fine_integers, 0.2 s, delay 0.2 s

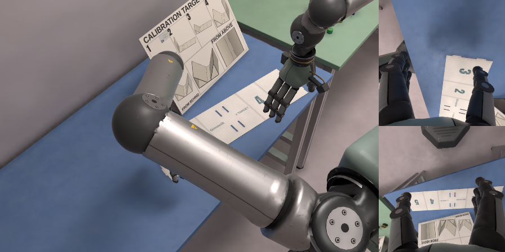R 410 -63 227, 0 0 -100, 0 100 0, 126, tips 0 -75 145, 23 74 147, 0 74 147, -23 74 147. L 526 286 121, -17 10 -98, 98 2 -17, 126, tips 0 76 145, 23 -74 147, 0 -74 147, -23 -74 147. Base. Camera -34 549 1020, 53 -33 -78, -58 -81 -6
41006,-6267,22678,2,-31386,48,12610,0,-7531,14509,2303,7364,14673,0,7364,14673,-2303,7364,14673,52601,28630,12068,-20755,-20904,748,12610,0,7574,14486,2303,-7408,14653,0,-7409,14653,-2303,-7409,14653,0,0,0

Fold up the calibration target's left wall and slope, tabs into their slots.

47701,-9006,18721,-8,-31389,40,12610,0,-7528,14510,2303,7360,14675,0,7360,14675,-2303,7360,14675,52840,29581,10085,-20751,-20913,743,12610,0,7575,14485,2303,-7410,14652,0,-7410,14652,-2303,-7410,14652,6,16,4
